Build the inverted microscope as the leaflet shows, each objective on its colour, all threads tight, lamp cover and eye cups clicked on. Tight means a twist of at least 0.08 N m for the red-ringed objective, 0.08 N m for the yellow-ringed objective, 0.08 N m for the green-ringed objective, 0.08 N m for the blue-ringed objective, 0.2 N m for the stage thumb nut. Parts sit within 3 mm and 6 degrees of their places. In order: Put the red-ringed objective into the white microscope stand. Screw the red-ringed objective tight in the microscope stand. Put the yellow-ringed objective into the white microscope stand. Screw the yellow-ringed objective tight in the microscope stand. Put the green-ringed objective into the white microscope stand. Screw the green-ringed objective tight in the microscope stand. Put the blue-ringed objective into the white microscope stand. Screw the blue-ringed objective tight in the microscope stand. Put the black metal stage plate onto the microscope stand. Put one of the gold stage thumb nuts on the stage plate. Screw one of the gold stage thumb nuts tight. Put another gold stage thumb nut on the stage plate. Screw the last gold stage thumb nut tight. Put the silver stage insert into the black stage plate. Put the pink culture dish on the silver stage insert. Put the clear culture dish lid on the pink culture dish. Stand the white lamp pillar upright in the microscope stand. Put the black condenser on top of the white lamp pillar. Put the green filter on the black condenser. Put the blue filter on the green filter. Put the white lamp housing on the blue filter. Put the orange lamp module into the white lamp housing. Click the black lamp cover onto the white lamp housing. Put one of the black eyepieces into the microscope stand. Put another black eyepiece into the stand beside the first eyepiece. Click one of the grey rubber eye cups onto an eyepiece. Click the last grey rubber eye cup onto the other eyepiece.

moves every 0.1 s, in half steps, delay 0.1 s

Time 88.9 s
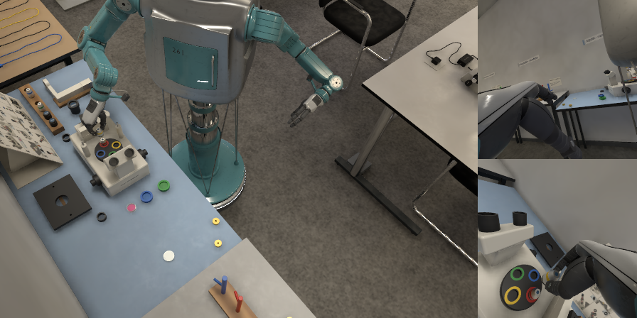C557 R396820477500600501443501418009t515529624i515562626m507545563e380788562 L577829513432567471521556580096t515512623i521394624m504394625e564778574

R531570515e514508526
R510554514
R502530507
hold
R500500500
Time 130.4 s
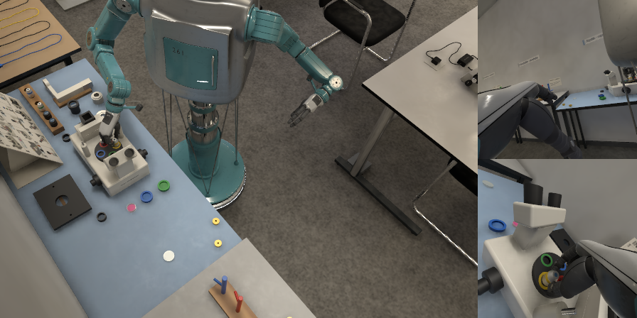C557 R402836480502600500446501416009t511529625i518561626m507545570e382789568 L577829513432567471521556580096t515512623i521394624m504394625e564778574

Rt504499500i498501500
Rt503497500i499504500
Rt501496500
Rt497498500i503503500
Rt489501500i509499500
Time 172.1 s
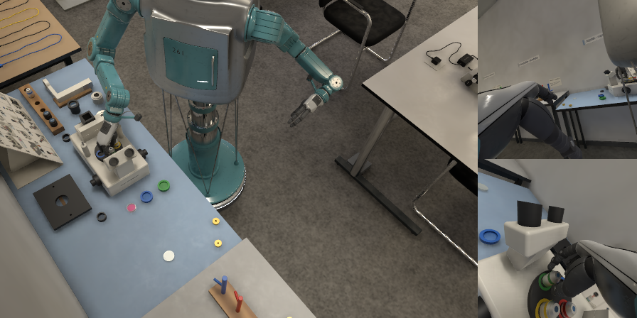C557 R402835468500600500446500416004t501532624i531560625m506544569e385792556 L577829513432567471521556580096t515512623i521394624m504394625e564778575

Rt506509499i494491498m500500501
Rt507506499i495494498
Rt507505499i496495498
Rt508504499i496496498
Rt509505499i495496498m500500501
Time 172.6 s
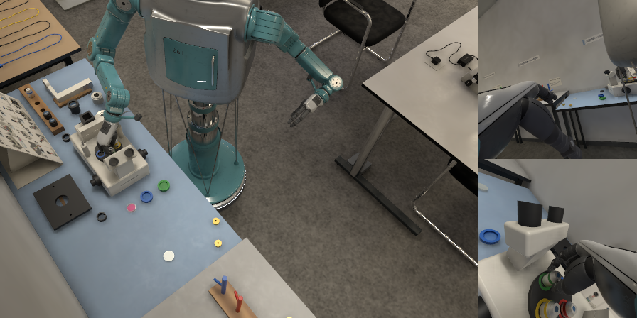C557 R402835468500600500446500416003t503533624i526558625m506544570e385792556 L577829513432567471521556580096t515512623i521394624m504394625e564778575

Rt510505499i495496498
Rt510506498i494495497
Rt510507498i494495498
Rt510508498i495494498
Ri497493498
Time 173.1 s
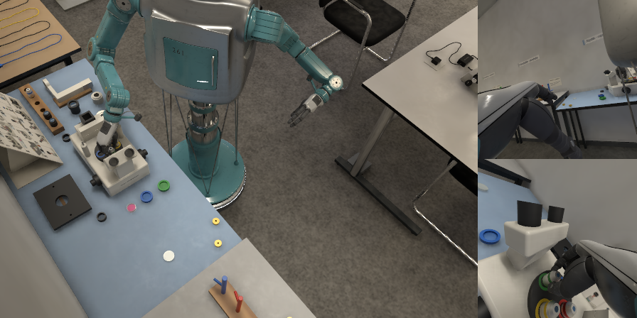C557 R402835468500600500446500416009t512529625i518563625m506544570e385792556 L577829513432567471521556580096t515512623i521394624m504394625e564778575

Rt504500499i498500499
Rt502497499i499503499
Rt501496499i500504499
Rt497498500i503503500
Rt491500500i509500500
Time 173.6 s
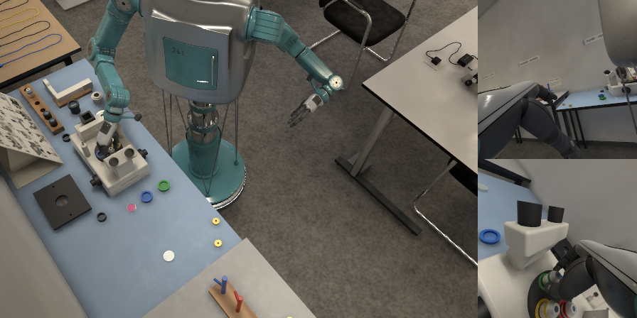C557 R402835468500600500446500416014t515526624i517567625m506544571e385792556 L577829513432567471521556580096t515512623i521394624m504394625e564778575

Rt486505500i513496500
Rt487507500i512493500
Rt493508500i506493500
Rt501509500i499492500
Rt506509499i495491498
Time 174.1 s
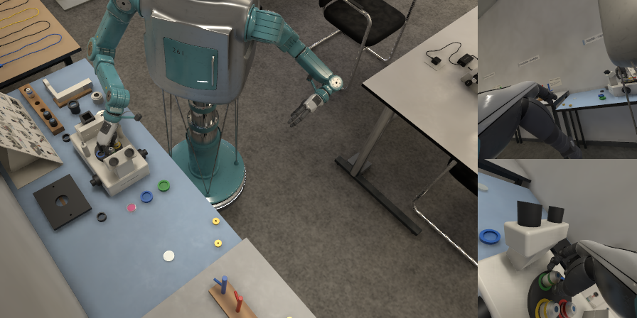C557 R402835468500600500446500416003t501533624i530559625m506544571e385792556 L577829513432567471521556580096t515512623i521394624m504394625e564778575

Rt508506500
Ri496495498
Rt508505499
Rt508505499i495496498
Rt509505498i494496498
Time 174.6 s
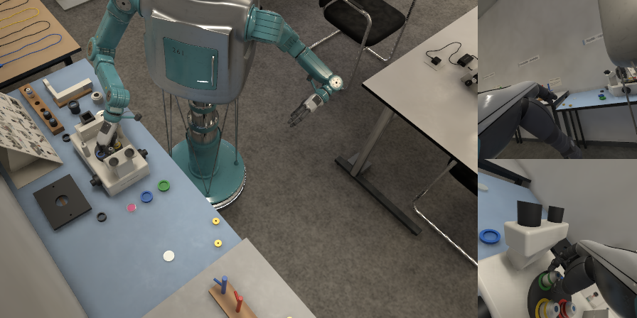C557 R402835468500600500446500416003t504533624i526558625m506544571e385792556 L577829513432567471521556580096t515512623i521394624m504394625e564778575

Rt510505499i494496498
Rt510506498i494495498
Rt510507498i495494498
Rt509508498i495493498
Rt505500500i496500500
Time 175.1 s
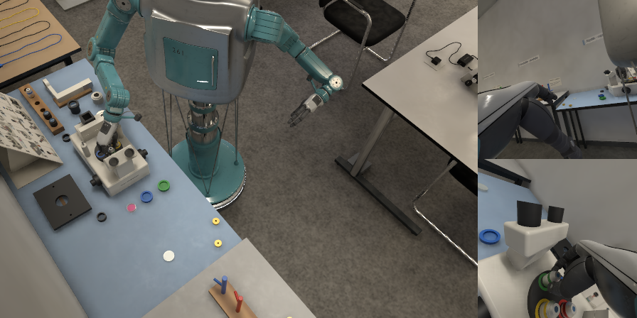C557 R402835468500600500446500416009t512529625i517563625m506544571e385792556 L577829513432567471521556580096t515512623i521394624m504394625e564778575

Rt503498499i498502499
Rt502496499i500504499
Rt499497499i502503499
Rt493499500i507501500
Rt488503500i512498500
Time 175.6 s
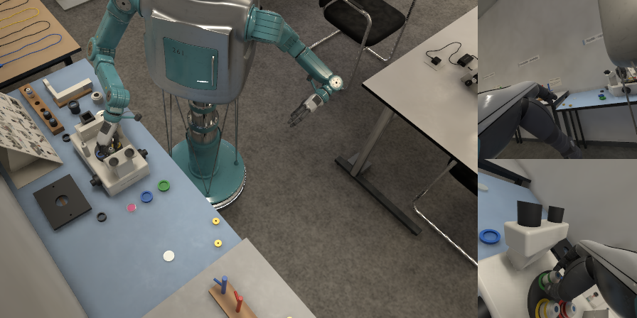C557 R402835468500600500446500416015t513525624i518567625m506544571e385792556 L577829513432567471521556580096t515512623i521394624m504394625e564778575

Rt486507500i513494500
Rt491508500i509493500
Rt498508500i502492500
Rt505509500i497491499
Rt507509499i494491498
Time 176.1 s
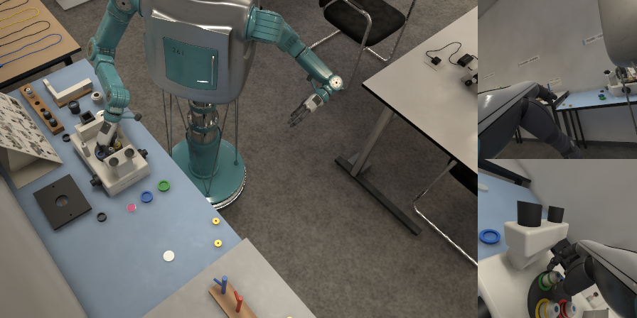C557 R402835468500600500446500416001t501534624i529557625m506544571e385792556 L577829513432567471521556580096t515512623i521394624m504394625e564778575

Rt508506500i496495499
Ri496496498
Rt508504499i496496498
Rt509505499i495496498
Rt510505498i494496498
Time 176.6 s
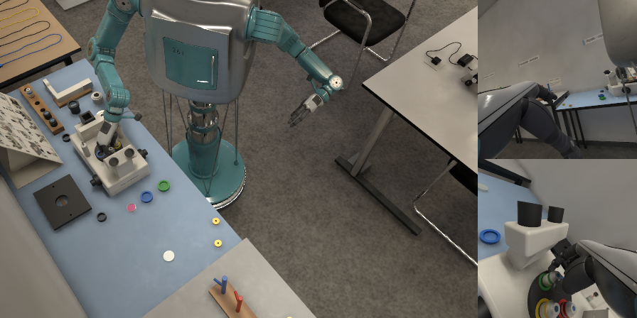C557 R402835468500600500446500416003t504533625i526559625m506544571e385792556 L577829513432567471521556580096t515512623i521394624m504394625e564778575

Rt510506498i494495497
Rt510507498i494494498
Rt509508498i495493498
Rt508508498i497493498
Rt504499499i498501499
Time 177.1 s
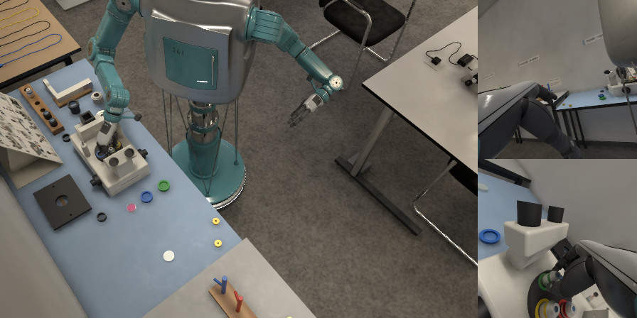C557 R402835468500600500446500416009t513529625i516563626m506544571e385792556 L577829513432567471521556580096t515512623i521394624m504394625e564778575

Rt502496499i499504499
Rt500496499i500504499
Rt495498500i504503500
Rt489502500i510499500
Rt486506500i514495500
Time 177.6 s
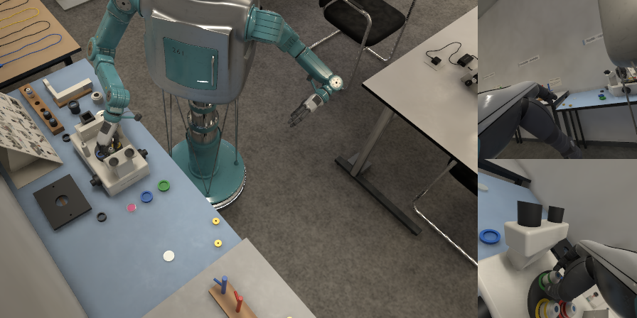C557 R402835468500600500446500416015t511525624i520567625m506544571e385792556 L577829513432567471521556580096t515512623i521394624m504394625e564778575

Rt488507500i512493500
Rt495508500i505493500
Rt502509500i498492499
Rt507509499i494491498
Rt508506500
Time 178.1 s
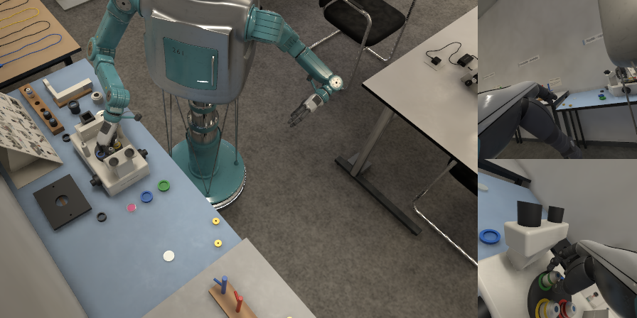C557 R402835468500600500446500416001t501535624i529557625m506544571e385792556 L577829513432567471521556580096t515512623i521394624m504394625e564778575

Ri496495499
Rt508504499i496496498
Rt509504499i496496498
Rt510505499i495496498
Rt510505498i494496498
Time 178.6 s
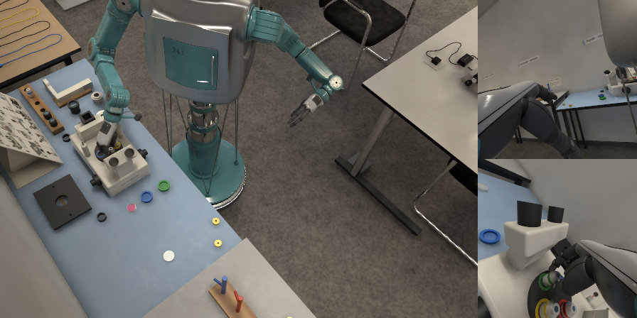C557 R402835468500600500446500416005t505532624i524560625m506544571e385792556 L577829513432567471521556580096t515512623i521394624m504394625e564778575

Rt510506498i494495498
Rt510507498i495494498
Rt509508498i496493498
Rt505501500i497500500
Rt503498500i499503500
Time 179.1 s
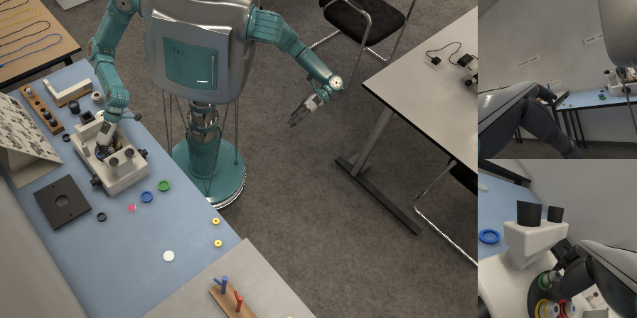C557 R402835468500600500446500416010t514529625i516563625m506544571e385792556 L577829513432567471521556580096t515512623i521394624m504394625e564778575

Rt501496499i500504499
Rt498497499i502503499
Rt492500500i508501500
Rt487504500i512497500
Rt487507500i513494500
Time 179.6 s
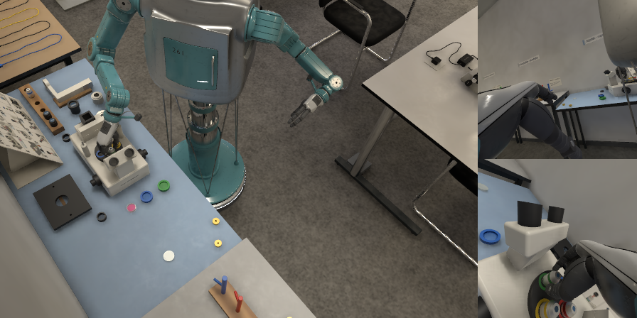C557 R402835468500600500446500416014t508526624i523566625m506544571e385792556 L577829513432567471521556580096t515512623i521394624m504394625e564778575

Rt492508500i507493500
Rt500508499i501492499
Rt505509499i496491498
Rt507509499i495491498
Rt507505500i496495499
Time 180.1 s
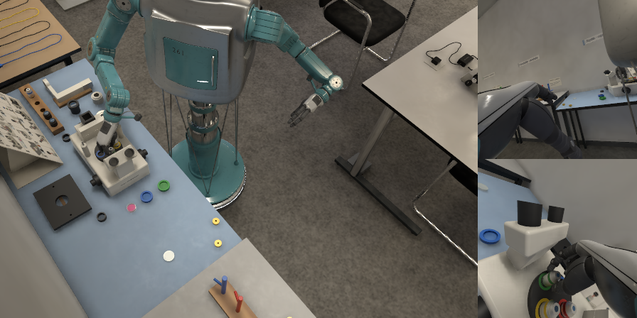C557 R402835468500600500446500416001t502535624i528557624m506544571e385792556 L577829513432567471521556580096t515512623i521394624m504394625e564778575

Rt508505500i496496499
Rt509504499i496496498
Rt509505499i495496498
Rt510505498i494496497
Rt510506498i494496498
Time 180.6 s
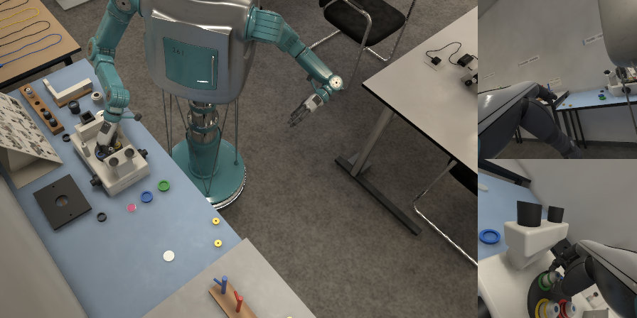C557 R402835468500600500446500416006t506531624i523560625m506544571e385792556 L577829513432567471521556580096t515512623i521394624m504394625e564778575

Rt510507498i494495498
Rt509508498i495493498
Ri497493498
Rt503499500i498502500
Rt502496500i500504500
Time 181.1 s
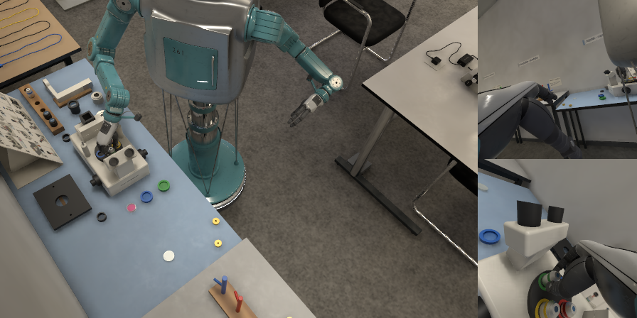C557 R402835468500600500446500416010t514529625i515563625m506544571e385792556 L577829513432567471521556580096t515512623i521394624m504394625e564778575

Rt500496500i501504500
Rt495498500i506502500
Rt489502500i511498500
Rt486506500i513494500
Rt490508499i510493499
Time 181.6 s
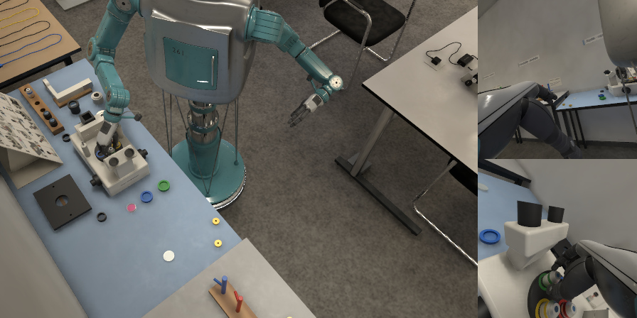C557 R402835468500600500446500416012t505527625i526565625m506544571e385792556 L577829513432567471521556580096t515512623i521394624m504394625e564778575

Rt496508499i503493499
Rt503509499i497492498
Rt507509499i495491498
Rt508506500i496494499
hold
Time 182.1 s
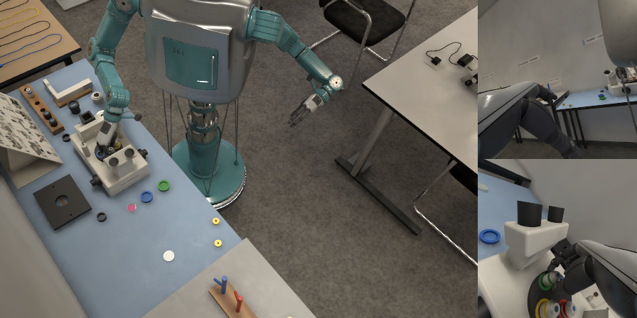C557 R402835468500600500446500416001t502534624i528557625m506544571e385792556 L577829513432567471521556580096t515512623i521394624m504394625e564778575

Rt508505499i496496498
Rt509505499i495496498
Rt510505499i494496498
Rt511505498i494496498
Rt510506498i494495498
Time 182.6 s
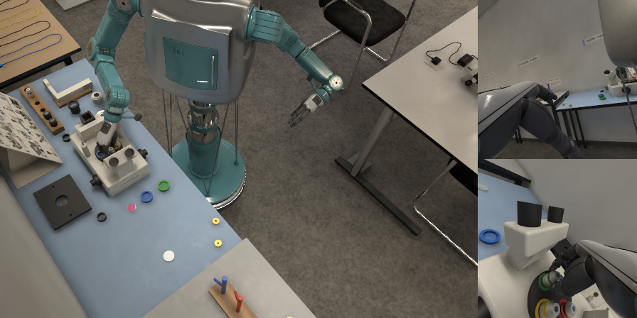C557 R402835468500600500446500416007t507530625i522561625m506544571e385792556 L577829513432567471521556580096t515512623i521394624m504394625e564778575

Rt510508498i495494498
Ri496493498
Rt504500500i497501500
Rt502497499i499504499
Rt501496499i500504499
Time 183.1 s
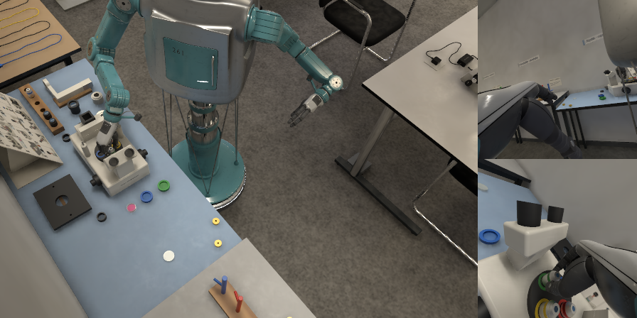C557 R402835468500600500446500416011t514528625i515564625m506544571e385792556 L577829513432567471521556580096t515512623i521394624m504394625e564778575

Rt497498499i504503499
Rt491500500i509500500
Rt487505500i513496500
Rt487507500i512493500
Rt493508500i506493500
